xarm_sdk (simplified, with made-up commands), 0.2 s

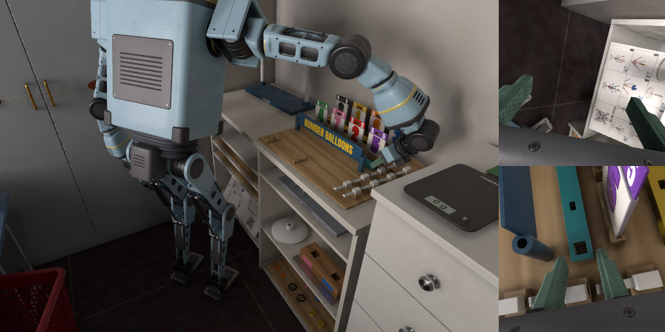R 156 -706 819, 34 51 -79, 84 -55 1, 34. L 132 298 441, 55 -22 -80, 66 -48 58, 110. Base. Camera -876 -774 1435, 73 40 -55, 47 -88 -3
right.set_servo_cartesian([156.0, -706.1, 819.4, 179.5, -37.8, 56.9])
right.set_gripper_position(259)
left.set_servo_cartesian([131.8, 297.6, 441.1, 144.0, -6.7, 58.8])
left.set_gripper_position(850)
base.move(0.0, 0.0, 0.0)

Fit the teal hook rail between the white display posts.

right.set_servo_cartesian([155.5, -707.7, 826.9, 179.5, -38.0, 57.0])
left.set_servo_cartesian([131.6, 297.8, 441.0, 144.0, -6.7, 58.8])
base.move(-0.1, -0.1, 0.0)
